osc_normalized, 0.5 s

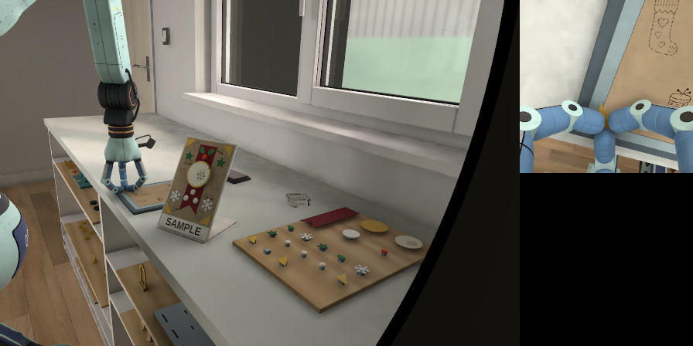R 297 209 9, 0 0 -100, -17 -99 0, 6, tips 0 -11 132, 10 5 133, -11 5 133. Base. Camera 60 -741 373, 55 78 -31, 83 -56 4

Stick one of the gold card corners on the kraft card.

[0.008, 0.005, 0.014, 0.000, 0.000, 0.000, 0.94, 0.000, 0.000, 0.000, 0.000, 0.000, 0.000, 0.000, 0.000, 0.000, 0.000, 0.000, 0.000]
